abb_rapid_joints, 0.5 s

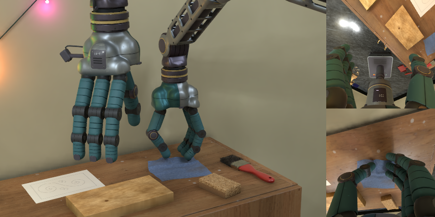R joints -1 66 -52 70 36 53 102, 767 -520 36, 0 1 -100, -84 -55 -1, 35, tips 0 -33 232, 37 30 234, 0 30 235, -37 30 235. L joints -26 47 -12 79 -12 60 114, 757 -8 273, 0 0 -100, 0 -100 0, 202, tips 0 120 232, 37 -117 234, 0 -117 234, -37 -117 234. Torso joints 134. Camera 294 1078 677, 29 -91 -29, -95 -30 -3
T_ROB_R: MoveAbsJ [-1.1,65.7,-52.1,69.7,36.5,52.5,102.0], vmax, fine, tool0;
T_ROB_R: g_MoveTo 35.0;
T_ROB_R: Set_thumb [0.0,-33.1,231.6];
T_ROB_R: Set_index [36.8,30.0,234.4];
T_ROB_R: Set_middle [0.0,30.2,234.8];
T_ROB_R: Set_ring [-36.8,30.3,234.7];
T_ROB_L: MoveAbsJ [-25.8,47.3,-11.8,79.4,-12.2,60.3,113.9], vmax, fine, tool0;
T_ROB_L: g_MoveTo 201.7;
T_ROB_L: Set_thumb [0.0,119.6,231.8];
T_ROB_L: Set_index [36.8,-116.9,234.5];
T_ROB_L: Set_middle [0.0,-116.9,234.5];
T_ROB_L: Set_ring [-36.8,-116.9,234.5];
Set_torso [134.5];

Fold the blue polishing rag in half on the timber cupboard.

T_ROB_R: MoveAbsJ [-0.7,66.3,-51.7,69.4,36.6,52.0,101.9], vmax, fine, tool0;
T_ROB_R: Set_thumb [0.0,-32.5,232.4];
T_ROB_R: Set_index [36.9,30.4,234.5];
T_ROB_R: Set_middle [0.0,30.9,234.9];
T_ROB_R: Set_ring [-36.9,31.0,234.7];
T_ROB_L: MoveAbsJ [-25.7,47.4,-11.7,79.3,-12.2,60.4,113.9], vmax, fine, tool0;
